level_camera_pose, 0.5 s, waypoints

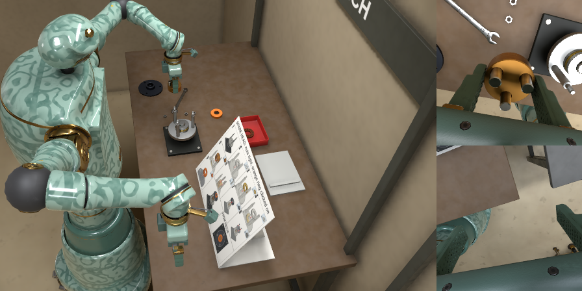R -59 971 543, 0 100 0, 13 0 -99, 110. L -126 1106 1318, 0 100 0, 21 0 -98, 56. Base. Camera 1290, 3 74 67, 100 -5 0
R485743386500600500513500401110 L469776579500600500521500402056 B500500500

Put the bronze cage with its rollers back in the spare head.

R485743386501600500513500401110 L477773548500600500521500402045
